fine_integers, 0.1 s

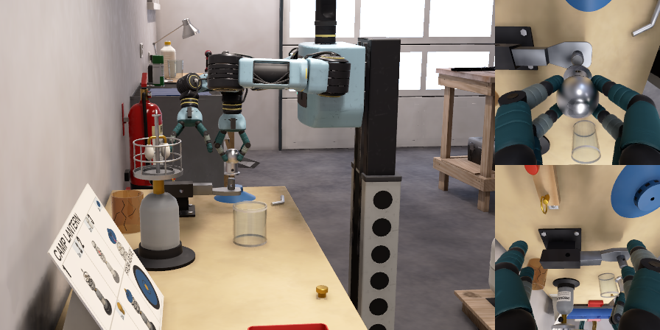R 461 -211 177, -1 42 -91, -100 -4 0, 112, tips 19 -66 131, 19 66 131, -19 66 131, -19 -66 131. L 327 -44 182, 1 2 -100, -100 -5 -1, 30, tips 19 23 130, 19 -23 131, -19 -21 131, -19 22 130. Base. Camera 369 1998 614, -4 -97 -22, -100 4 0
46137,-21118,17683,-20178,19469,4452,11170,1858,-6587,13115,1857,6571,13121,-1857,6572,13121,-1857,-6575,13119,32689,-4420,18222,-22595,21531,125,2981,1935,2273,12986,1857,-2328,13056,-1857,-2145,13061,-1857,2179,13036,0,0,0

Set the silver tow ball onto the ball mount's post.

46117,-21102,17699,-20176,19465,4451,11170,1858,-6583,13117,1857,6567,13123,-1857,6567,13123,-1857,-6567,13123,32643,-5295,17774,-22760,21499,30,1504,1851,-376,11808,2057,1771,10557,-1657,1754,10760,-1657,-1720,10738,5,0,1
